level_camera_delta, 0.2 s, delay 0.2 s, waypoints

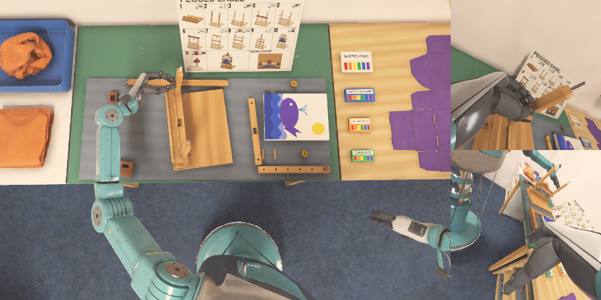R 532 1014 -68, 0 100 0, -86 0 51, 96, tips 15 -12 123, 21 106 124, 4 106 125. L -168 933 383, 95 26 14, 21 -25 -95, 5, tips 15 -37 124, 24 -56 125, 6 -57 125. Base. Camera 1154, 0 98 18, 100 0 0

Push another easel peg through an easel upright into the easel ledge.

R500500500500502500500 L501501500500500500504t500503500i500497500m500497500 B500500500
